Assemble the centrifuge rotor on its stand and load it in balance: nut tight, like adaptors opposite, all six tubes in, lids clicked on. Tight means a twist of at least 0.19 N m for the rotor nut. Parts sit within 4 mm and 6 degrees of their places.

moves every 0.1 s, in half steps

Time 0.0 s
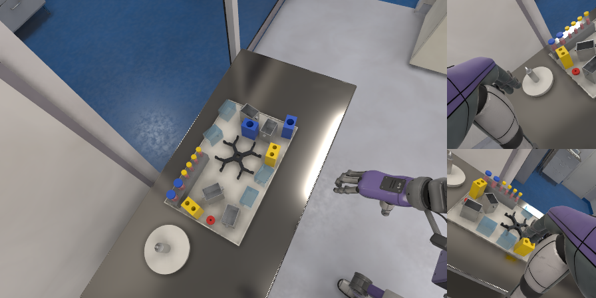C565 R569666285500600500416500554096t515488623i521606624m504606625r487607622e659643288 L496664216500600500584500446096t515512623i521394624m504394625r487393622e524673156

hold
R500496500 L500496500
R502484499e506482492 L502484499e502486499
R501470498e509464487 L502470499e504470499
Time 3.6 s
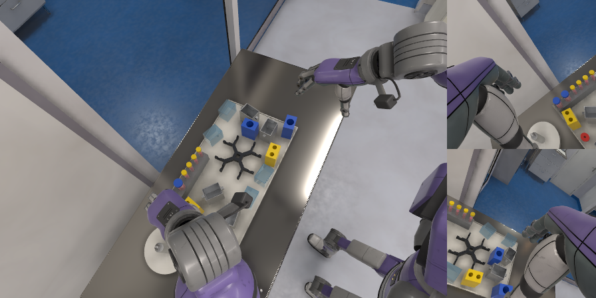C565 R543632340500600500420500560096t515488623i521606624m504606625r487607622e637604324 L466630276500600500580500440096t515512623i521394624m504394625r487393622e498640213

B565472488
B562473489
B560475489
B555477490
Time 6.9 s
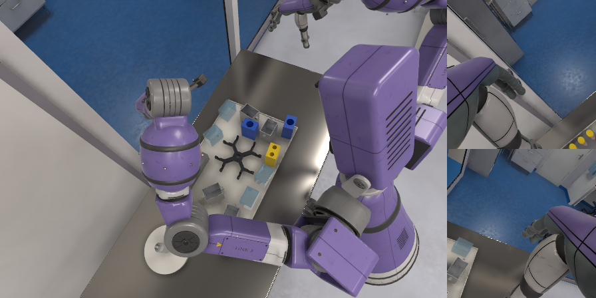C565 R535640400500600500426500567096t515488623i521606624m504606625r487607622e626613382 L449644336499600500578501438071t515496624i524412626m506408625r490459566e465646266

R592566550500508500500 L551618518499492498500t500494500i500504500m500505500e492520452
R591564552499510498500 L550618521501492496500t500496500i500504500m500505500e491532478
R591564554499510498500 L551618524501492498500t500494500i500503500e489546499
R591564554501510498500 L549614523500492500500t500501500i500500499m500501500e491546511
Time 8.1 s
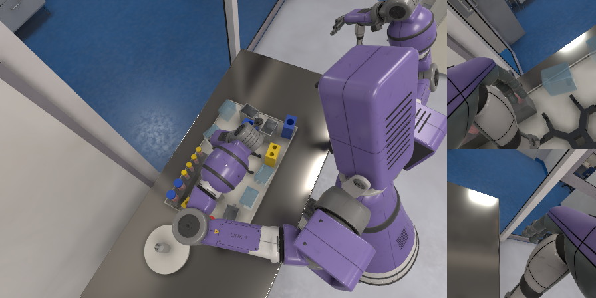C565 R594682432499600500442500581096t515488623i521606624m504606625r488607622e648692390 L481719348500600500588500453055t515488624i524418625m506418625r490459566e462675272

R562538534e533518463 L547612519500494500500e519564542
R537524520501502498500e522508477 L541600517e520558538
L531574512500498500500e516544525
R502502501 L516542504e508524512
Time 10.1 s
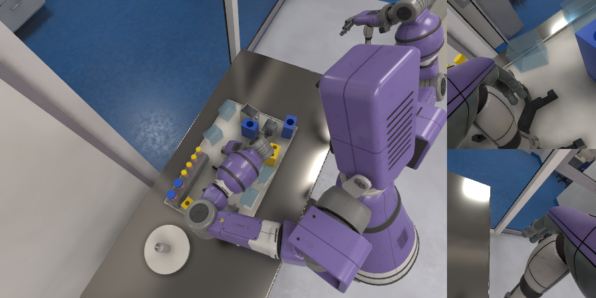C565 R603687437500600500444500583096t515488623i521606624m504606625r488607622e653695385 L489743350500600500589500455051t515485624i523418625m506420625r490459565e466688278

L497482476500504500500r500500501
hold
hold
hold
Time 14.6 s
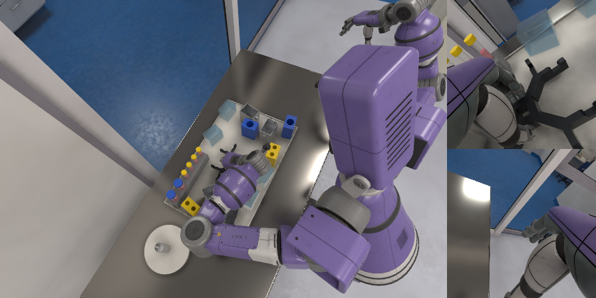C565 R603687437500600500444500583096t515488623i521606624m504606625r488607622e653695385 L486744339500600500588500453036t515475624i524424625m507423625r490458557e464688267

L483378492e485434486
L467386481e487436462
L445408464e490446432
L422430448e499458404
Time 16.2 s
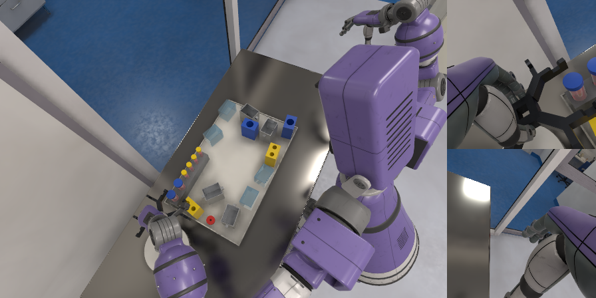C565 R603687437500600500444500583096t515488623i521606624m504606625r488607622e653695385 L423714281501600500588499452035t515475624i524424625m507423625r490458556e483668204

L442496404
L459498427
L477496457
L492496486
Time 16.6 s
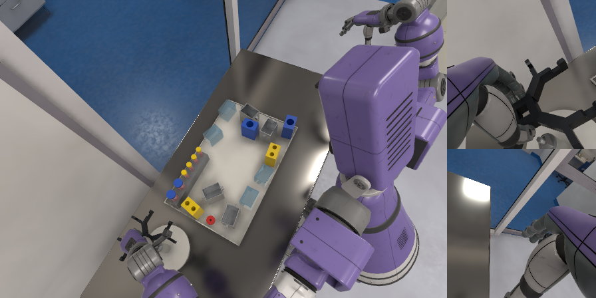C565 R603687437500600500444500583096t515488623i521606624m504606625r488607622e653695385 L414714265501600500588500452035t515475624i524424625m507423625r490458556e487667199

hold
hold
hold
L514500490502502499500
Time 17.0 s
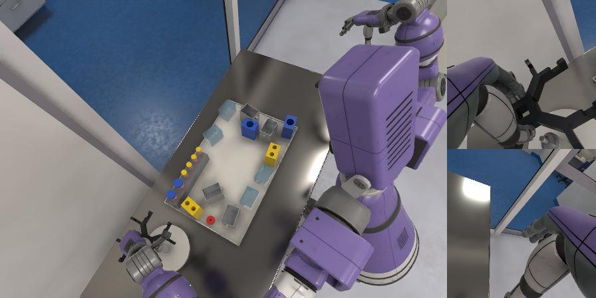C565 R603687437500600500444500583096t515488623i521606624m504606625r488607622e653695385 L413714264500600500588500452035t515475624i524424625m507423625r490458556e487667199

L528506481
L532512480502500499500e528502475
L525516484504500499500
L512518492
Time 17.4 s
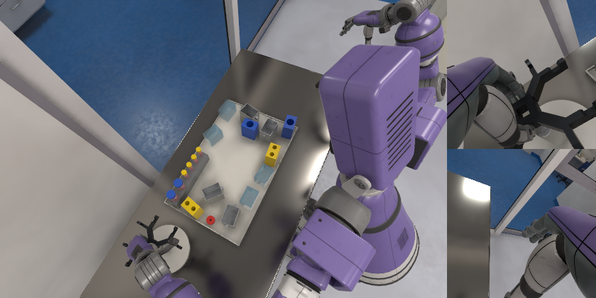C565 R603687437500600500444500583096t515488623i521606624m504606625r488607622e653695385 L419717261501600502587500451035t515475624i524424625m507423625r490458556e493667195

L506520498
L502512501
hold
hold
Lt504473491m498510498r500499500
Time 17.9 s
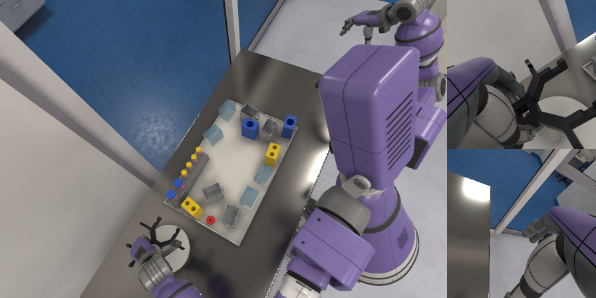C565 R603687437500600500444500583096t515488623i521606624m504606625r488607622e653695385 L419720261501600502587500451035t515475624i524424625m507423625r490458556e493667195

L501498502
L501502502
L501506502
L498508501
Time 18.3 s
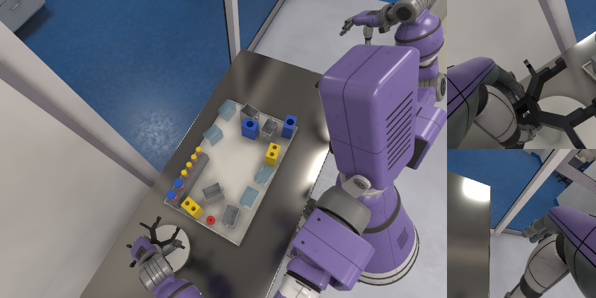C565 R603687437500600500444500583096t515488623i521606624m504606625r488607622e653695385 L419722261501600502587500451036t516475624i524424625m506423625r490457556e493667195

L500508500
L502508501
L502508501
L501508502
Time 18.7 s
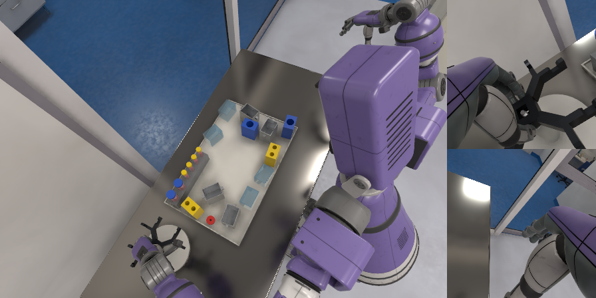C565 R603687437500600500444500583096t515488623i521606624m504606625r488607622e653695385 L419724261501600502587500451035t515475624i524424625m506423625r490457556e493667195

L501512502
L501510502
L501508502
L501506502
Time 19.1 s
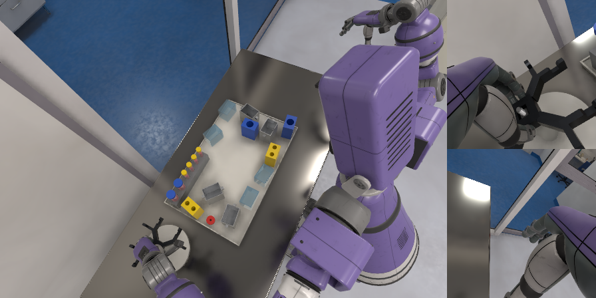C565 R603687437500600500444500583096t515488623i521606624m504606625r488607622e653695385 L420727261501600502587500451035t515475624i524424625m506424625r490457556e493667195

L500504500
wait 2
L500502500t502486497i500508499m500505499
Lt500501500i500501500m500501500
L500500500i500499500m500499500
L501494502t500501500i500498500m500498500
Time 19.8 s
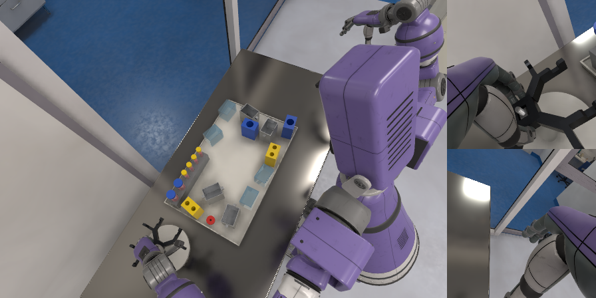C565 R603688437500600500444500583096t515488623i521606624m504606625r488607622e653695385 L419727261501600502587500451039t515477624i524423626m507423625r490457556e492667195

L503470503500502500500t500501500i500498500m500497500
L508444506500510500500t500502500i500497500m500497500
L523438514500530500500t500510500i500494500m500495500r500502504
L538450524498550499500t500509500i500497500m500497500r500503506
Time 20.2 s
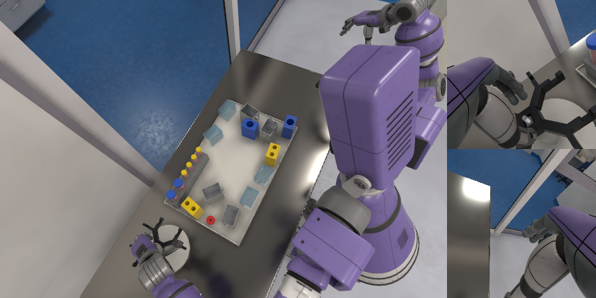C565 R603687437500600500444500583096t515488623i521606624m504606625r488607622e653695385 L422718263501600502582500442046t515481624i524419626m507419625r490457557e494667194

L546472530498566499500i500501500m499500500r500503507
L548490534500574500500i500502500m500502500r500501506
L545500532500578500500
L544504529500580500500r500500502
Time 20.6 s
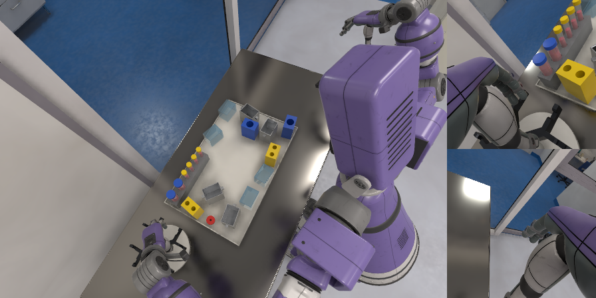C565 R603687437500600500444500583096t515488623i521606624m504606625r488607622e653695385 L431714268501600500549500413052t515487624i524419626m506419625r490460564e492667195

L544506529500582500500r500500501
L543506525499578498500r500500501
L545506524499580498500
L543506525500578500500
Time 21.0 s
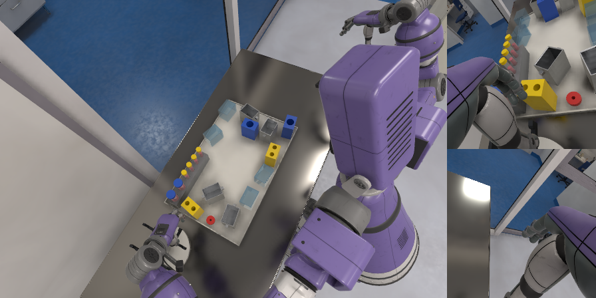C565 R603687437500600500444500583096t515488623i521606624m504606625r488607622e653695385 L441715274501600499484499401052t515487624i524419626m507419625r490460566e486668201

L541506527500578500500
L540510528498578501500
L542522529498578501500
L545538532500576500500e460506549
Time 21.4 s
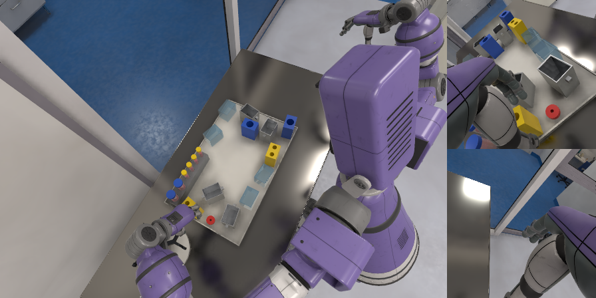C565 R603687437500600500444500583096t515488623i521606624m504606625r488607622e653695385 L450718280499600499432498426052t515487624i524419626m507419625r490460566e478670210

L545566532500570500500
L542588529500562500500
L535588519500542500500
L522566512500524500500
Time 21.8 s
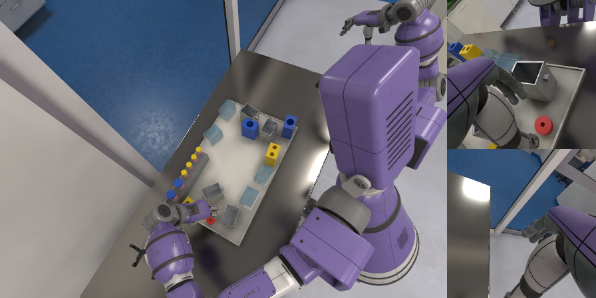C565 R603688437500600500444500583096t515488623i521606624m504606625r488607622e653695385 L459734286499600499408499462052t515487624i524419626m507419625r490460566e471673219

L514538506500512500500
hold
hold
hold
hold
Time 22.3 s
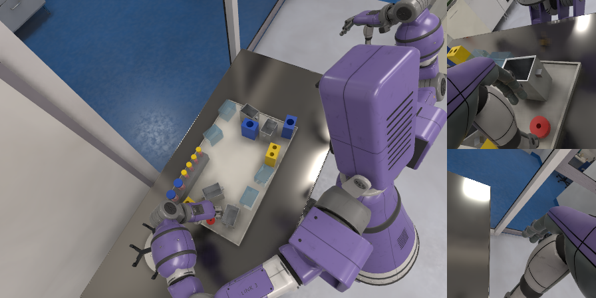C565 R603687437500600500444500583096t515488623i521606624m504606625r488607622e653695385 L461739287499600499406499467052t515487624i524419626m507419625r490460566e471675221

L497536505t500497500i500503500m500503500
L494570508t500495500i500505500m500505500
L497570505e491516519
L501550502t501493499i500504499r500500499
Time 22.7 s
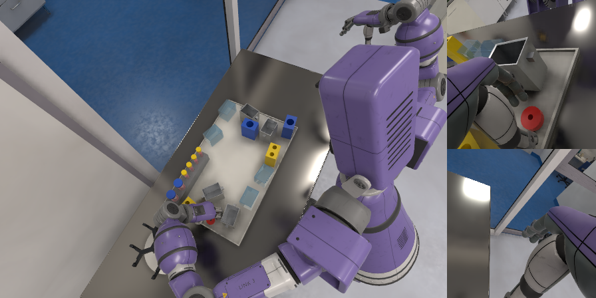C565 R603688437500600500444500583096t515488623i521606624m504606625r488607622e653695385 L460750288499600499406499467044t515483624i524423626m507424625r490460566e469678224

L500522500t500499500i500501500r500500501
Lt500495499i500504499m500503499r500500499
L500502500t500502500i500499500m500501500r500500501
Li500499500
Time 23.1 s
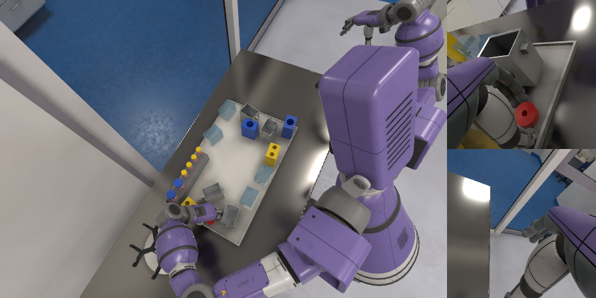C565 R603687437500600500444500583096t515488623i521606624m504606625r488607622e653695385 L460753288499600499406499467037t515479624i524427625m507426625r490460566e469679225

Lt500499501i500502501m500501501
Lt500497500i500504500m500504500
Lt500496500i500505500m500505500
Lt500496500i500506500m500505500
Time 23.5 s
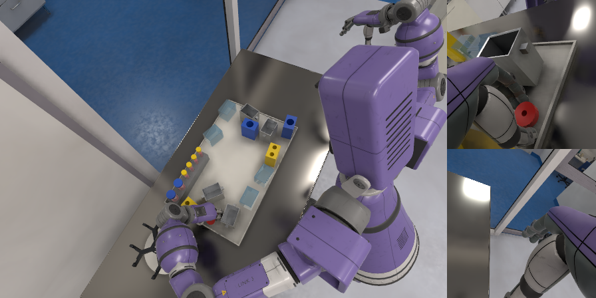C565 R603687437500600500444500583096t515488623i521606624m504606625r488607622e653695385 L460753288499600499406499467034t515478624i524429625m507429625r490460567e469679225

Lm500505500
Lt500500501i500501500m500505500
Lt500502500m500505500
Lt500498500i500502500m499500500
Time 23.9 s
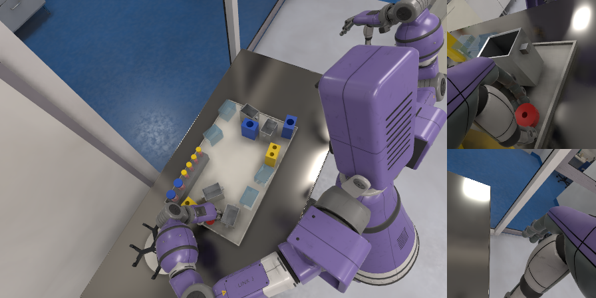C565 R603687437500600500444500583096t515488623i521606624m504606625r488607622e653695385 L460753288499600499406499467030t515478625i524431626m507434626r490460567e469679225

Lt501489498i499507499m500503499r500500498
Lt501480495i499510497m500506497r500500497
Lt502479494i499511497m500508497r500500497
L500494500t502478494i499512497m499510497r500500497
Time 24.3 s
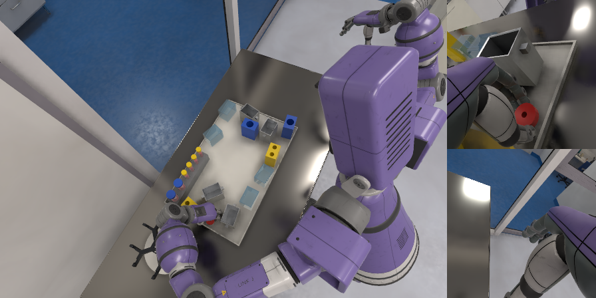C565 R603687437500600500444500583096t515488623i521606624m504606625r488607622e653695385 L460753288499600499406499467026t515475624i524433625m506434625r490460564e469679225

L500466500t502479494i498512497m499510496r500500497
L498432501500494500500r500500497
L494402502500480500500i497513496r500500497
L489386505500464500500t502484496i498511497m501505498r500499497
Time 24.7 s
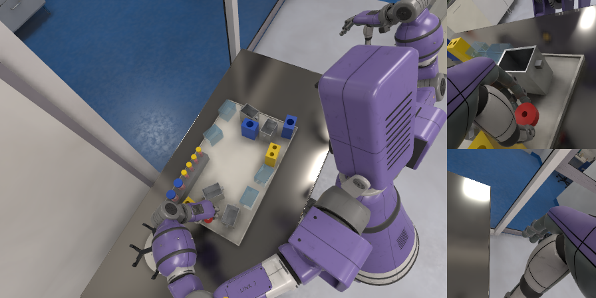C565 R603687437500600500444500583096t515488623i521606624m504606625r488607622e653695385 L460740288498600499408498461024t514474624i524433626m505436624r490460560e471675221

L483390507500446500500t503483496r500499497
L481408506500434500500t503480495i498512497m500507498
L478438504500426500500t503478493i498514496m500508497r500499498
L476464505502422499500t503477493m500509497
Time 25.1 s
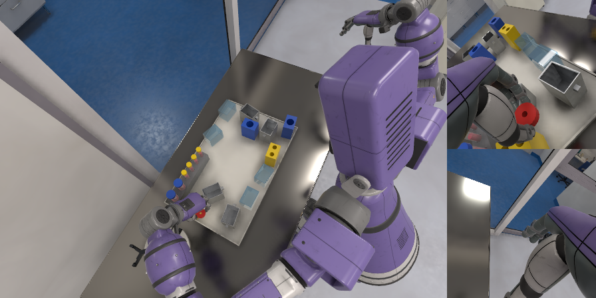C565 R603687437500600500444500583096t515488623i521606624m504606625r488607622e653695385 L456720290498600498435498424025t515474624i525433626m506436625r490459557e476670212

L476480505501420498500r500499499
L478486502500420500500r500499499
L480490502500420500500
L480492504502420499500
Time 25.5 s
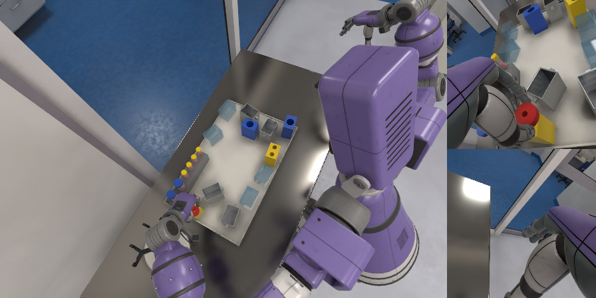C565 R603687437500600500444500583096t515488623i521606624m504606625r488607622e653695385 L451717290500600498490498401024t515474624i525433626m506436625r490457556e482669204

L480494504502420499500
L480494502500420500500
L481496499500420500500
L481496499500420500500t504478493i496515495
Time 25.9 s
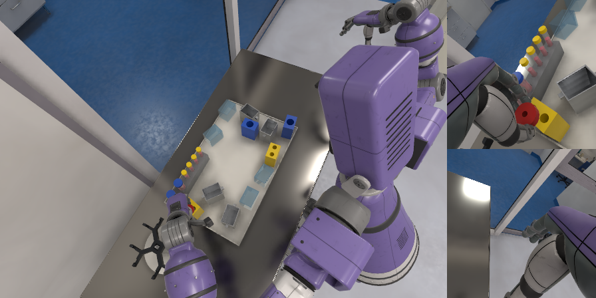C565 R603687437500600500444500583096t515488623i521606624m504606625r488607622e653695385 L447716291501600498546498411024t515474624i525433626m506436625r490457555e486668201

L479496500501418502500
L480494502501420502500
L479494500500420500500
L479496498500418500500e459502544
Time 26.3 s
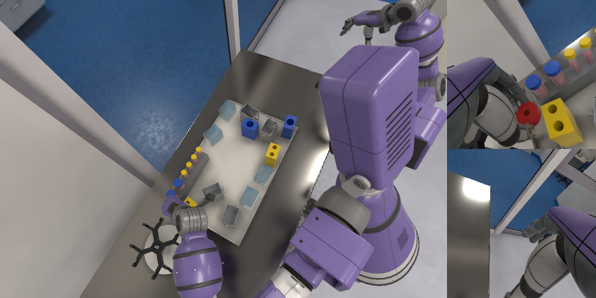C565 R603687437500600500444500583096t515488623i521606624m504606625r488607622e653695385 L442714291501600500588499453022t515473624i523433626m506438624r490457555e481669205

L479496498498420501500m500505498e457498550
L479496498498420501500e454496562
L478498496498420499500
L477494492498420499500
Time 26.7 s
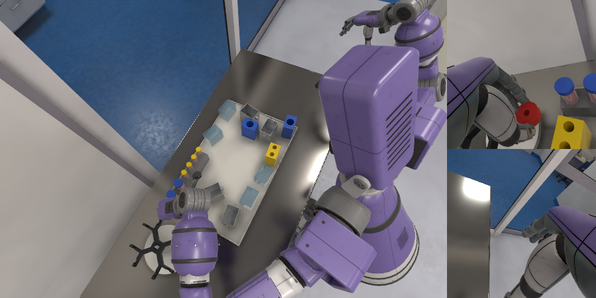C565 R603688437500600500444500583096t515488623i521606624m504606625r488607622e653695385 L437714290501600501599499510022t515473624i523433626m506438624r490457555e473669217

L478494490498420499500
L480496489498420499500
L480498489498420499500e474490560
L480498487498422499500e481460554
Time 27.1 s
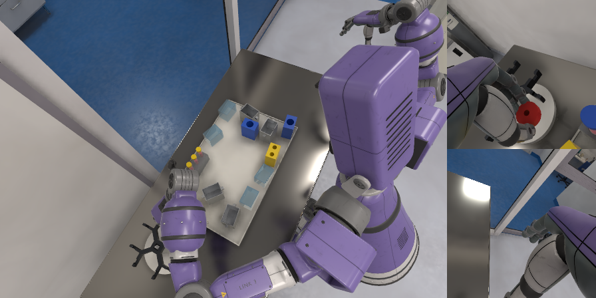C565 R603687437500600501444500583096t515488623i521606624m504606625r488607622e653695385 L433713288501600502577498564022t515473624i523433626m506438624r490457555e466668230

L478494483498422501500e486442550
L477494478498420501500e490446545
L479494477500422500500e494454542
L478494475500422500500e495458541
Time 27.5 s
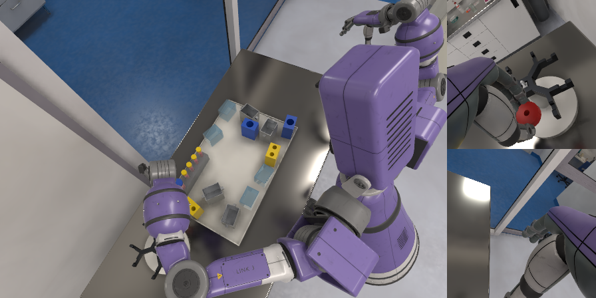C565 R603688437500600500444500583096t515488623i521606624m504606625r488607622e653695385 L428712284500600502528498596022t515473624i523433626m506438624r490457555e464657239

L477492471498424501500e498466536
L477492463498422501500e498476530
L476494455500424500500e499484519
L476496447500428500500e499490511
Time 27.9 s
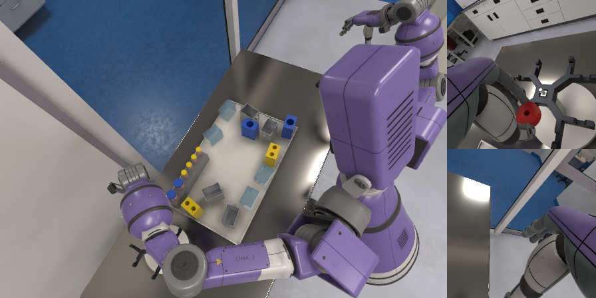C565 R603687437500600500444500583096t515488623i521606624m504606625r488607622e653695385 L423711277499600501478499597022t515473624i523433626m506438624r490457555e464652246

L478498433500436500500e501496496
L483508430500450500500e503504480
L491528448500472500500e501510483
L498542471498490501500e498520488
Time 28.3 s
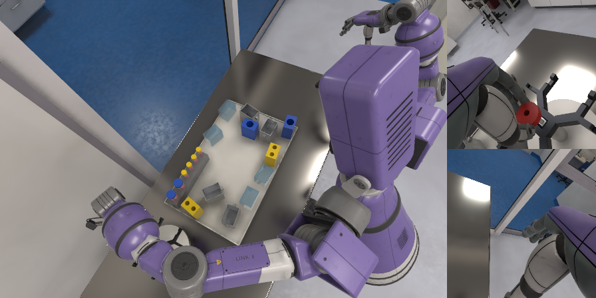C565 R603687437500600500444500583096t515488623i521606624m504606625r488607622e653695385 L419713263499600501438499578022t515473624i523433626m506438624r490457555e464652244

L501530489498498501500t502482495i499513496m500503499e498512494
Lt501484496i499512497m500502500
Lt501485496
Lt502485496m500502499
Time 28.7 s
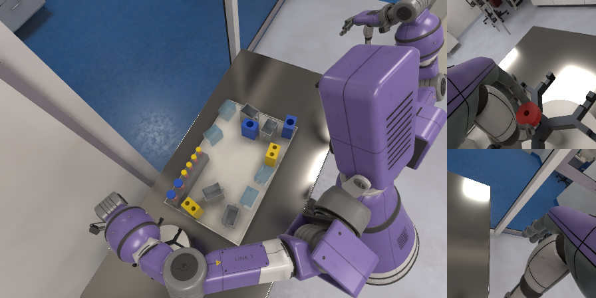C565 R603687437500600500444500583096t515488623i521606624m504606625r488607622e653695385 L419717261499600500437499578023t514473624i524433626m507437625r490457555e464654243

Lm500503498
L503502503
L506506505
L506508505499500498500
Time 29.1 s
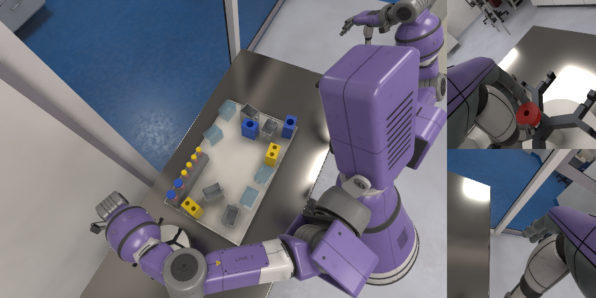C565 R603687437500600500444500583096t515488623i521606624m504606625r488607622e653695385 L420717262499600500437499578023t514473624i524433626m507437624r490457555e464654243

L506508505
L504508505t504486496
L501510502
L500512500
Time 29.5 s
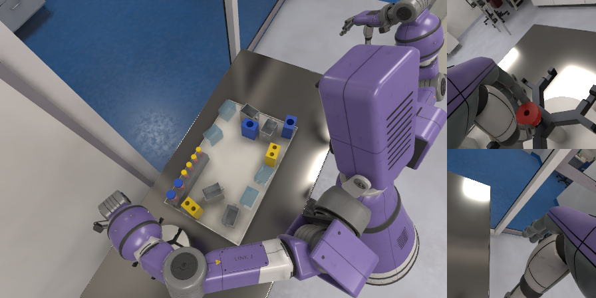C565 R603687437500600500444500583096t515488623i521606624m504606625r488607622e653695385 L420719263500600500437500578023t515473624i524433626m507437624r490457555e464655243

L500512500
L500512500
L500510500
L500508500
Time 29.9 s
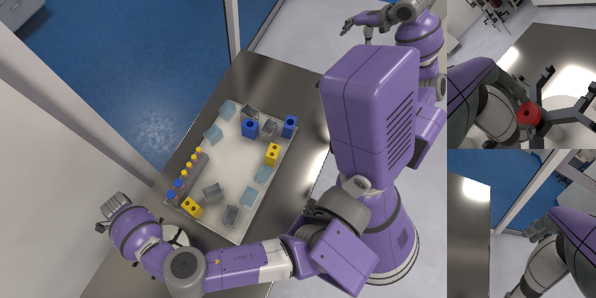C565 R603687437500600500444500583096t515488623i521606624m504606625r488607622e653695385 L420722263500600500437500578023t515473624i524433626m507437624r490457555e463656244

Lt503483495i498514496
L500500500t503480495m499504499
Li497515495
L500500500
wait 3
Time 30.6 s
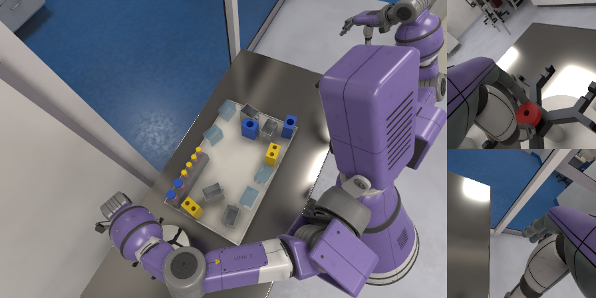C565 R603687437500600500444500583096t515488623i521606624m504606625r488607622e653695385 L420721263500600500437500578022t515473624i523433625m506438624r490457555e463656244

L501500498502546499500t503485496i498513497m501501500
L501500498502594499500
L501500496500612500500t503484495i499513496
L499500496500614500500t502482495i499515496m500503499
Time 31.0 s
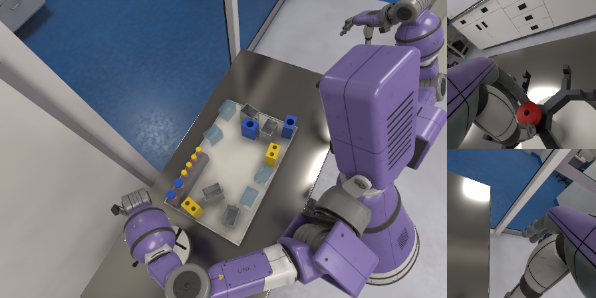C565 R603687437500600500444500583096t515488623i521606624m504606625r488607622e653695385 L421721262501600500497500600023t516473624i524432626m507438625r490457555e466654235

L497502497500612500500t502480494i498516495m500504498e527524415
L498502499500614500500t503479493i498517495m500505498e537544406
L496502501502614499500
L494500502502612499500
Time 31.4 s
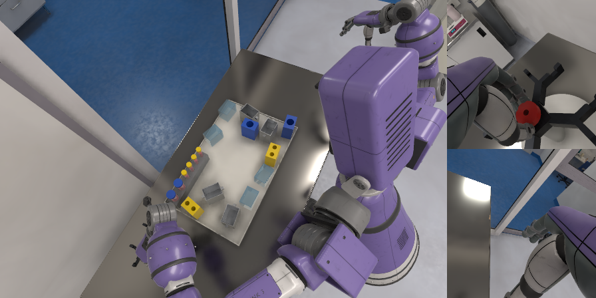C565 R603687437500600500444500583096t515488623i521606624m504606625r488607622e653695385 L420722261501600500572500569022t514472624i524432626m507437625r490457555e474661216

L494500502502614501500
L495502504502616501500
L497502505502614499500
L498502507502612499500e553526453
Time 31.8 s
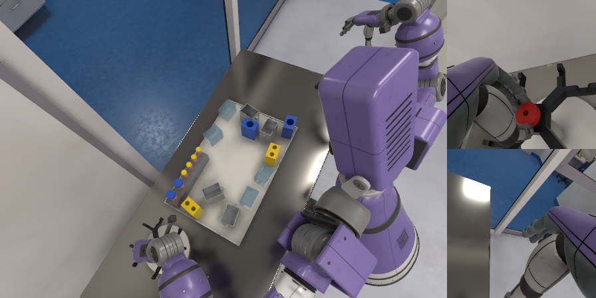C565 R603687437500600500444500583096t515488623i521606624m504606625r488607622e653695385 L419722260500600499600500491022t513472624i525433626m507437625r490457555e487673199

L498502507502606499500
L500502508502594499500t507480494
L500502508501590498500
L500502508501592498500t508479494
